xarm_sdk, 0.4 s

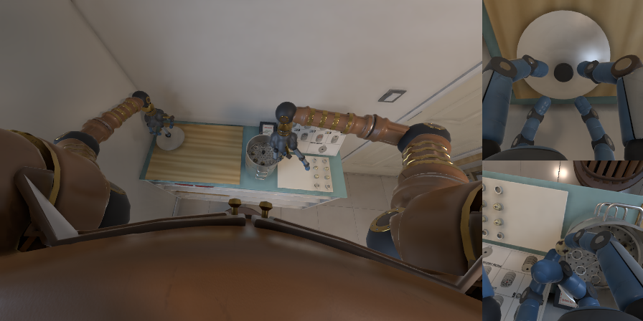R 471 -172 281, -19 -17 -97, 56 79 -25, 96, tips 0 -141 158, 17 1 179, 0 -26 113, -20 1 180. L 668 586 123, 0 0 -100, -70 -71 0, 64, tips 0 42 179, 41 0 179, 0 -41 179, -41 0 179. Base. Camera 96 8 1050, 39 4 -92, 10 -100 0
right.set_servo_cartesian([470.9, -172.4, 281.3, -165.7, -3.0, 143.6])
right.set_gripper_position(417)
right.move_thumb(0.0, -141.3, 158.2)
right.move_index(17.0, 0.8, 179.1)
right.move_middle(0.0, -25.9, 113.1)
right.move_ring(-19.6, 1.0, 180.2)
left.set_servo_cartesian([667.9, 586.1, 123.0, 179.8, 0.0, -44.8])
left.set_gripper_position(277)
left.move_thumb(0.0, 41.9, 179.1)
left.move_index(41.2, 0.1, 179.0)
left.move_middle(-0.2, -41.4, 179.2)
left.move_ring(-41.5, 0.0, 178.8)
base.move(0.0, 0.0, 0.0)

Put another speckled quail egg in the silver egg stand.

right.set_servo_cartesian([480.5, -125.2, 272.1, -165.6, -2.9, 143.1])
right.set_gripper_position(414)
right.move_thumb(0.0, -141.5, 157.9)
right.move_index(5.5, 0.9, 172.9)
right.move_middle(0.0, -25.8, 113.0)
right.move_ring(-9.8, 1.0, 175.3)
left.set_servo_cartesian([668.1, 586.6, 122.6, 179.8, -0.1, -44.8])
left.move_thumb(0.0, 42.0, 179.1)
left.move_index(41.9, 0.1, 179.4)
left.move_middle(-0.2, -41.5, 179.2)
left.move_ring(-41.7, 0.0, 179.4)
base.move(0.0, -0.1, 0.0)
